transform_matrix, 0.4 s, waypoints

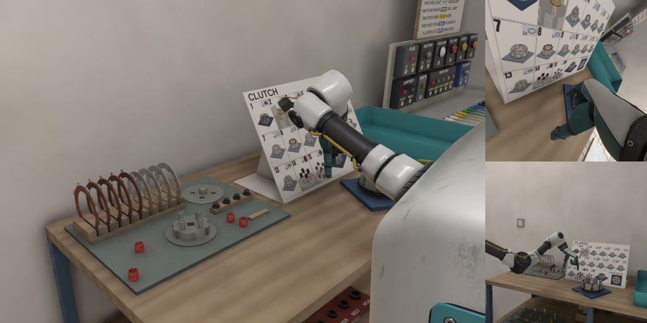R 451 -660 112, -11 1 -99, 33 -94 -5, 57, tips 15 -3 126, 15 94 126, 6 43 73, -10 41 65, -21 39 59. Base. Camera 31 244 512, 56 -74 -37, -80 -60 -1
matrix: 0.938 0.330 -0.106 0.451 0.333 -0.943 0.013 -0.660 -0.096 -0.048 -0.994 0.112; gripper: 0.057; thumb: 0.015 -0.003 0.126; index: 0.015 0.094 0.126; middle: 0.006 0.043 0.073; ring: -0.010 0.041 0.065; little: -0.021 0.039 0.059
base: 0.000 0.000 0.000

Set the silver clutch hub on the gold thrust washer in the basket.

matrix: 0.842 0.533 -0.082 0.529 0.535 -0.845 0.000 -0.519 -0.069 -0.043 -0.997 0.111; gripper: 0.062; thumb: 0.015 -0.006 0.125; index: 0.015 0.099 0.125; middle: 0.006 0.043 0.074; ring: -0.010 0.041 0.066; little: -0.021 0.039 0.060
